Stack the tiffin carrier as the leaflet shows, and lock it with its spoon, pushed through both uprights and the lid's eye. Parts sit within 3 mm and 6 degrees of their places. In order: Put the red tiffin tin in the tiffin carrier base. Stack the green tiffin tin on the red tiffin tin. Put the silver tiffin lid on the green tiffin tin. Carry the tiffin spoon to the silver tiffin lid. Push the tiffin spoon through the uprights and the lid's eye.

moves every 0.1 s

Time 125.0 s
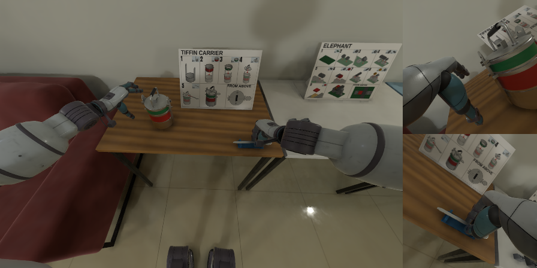C554 R565632334500600505502495600005t522544653i529569655m506570654e664557248 L417618384519582554473558423119t522514651i529372654m505370655e339586237 E503554

hold
hold
hold
hold
hold
hold
hold
hold
hold
hold
hold
hold
hold
hold
hold
Rt501514496i500491497
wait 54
R500495501
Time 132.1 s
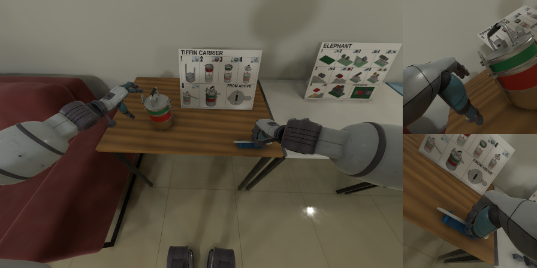C554 R565632334500600505502495600005t521544653i530569655m506570654e664557248 L417618384519582554473557423119t522514651i529372654m505370655e339586237 E503554

R499491501
R499487500
R498487500
R498484501
R497483502
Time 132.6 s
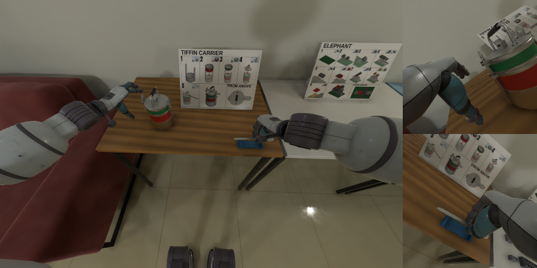C554 R564625334500600505502495600005t521544653i530569655m506570654e664556248 L417618384519582554473558423119t522514651i529372654m505370655e339586237 E503554

R496482503
R494484504
R490486505
R486488507499501500500
R482491510e491502524
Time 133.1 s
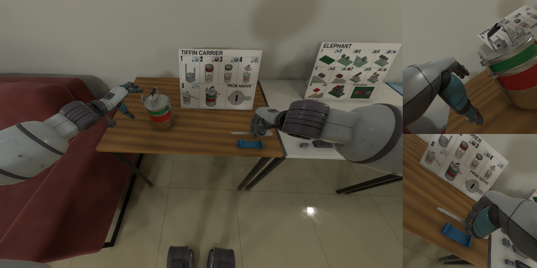C554 R559617337500600505502495600005t521544653i530569655m506570654e662555253 L417618384519582554473557423119t522514651i529372654m505370655e339586237 E503554

R480493511500501500500e488502527
R478493512500502500500e487503529
R478492512
R477492512
R476491512500501500500
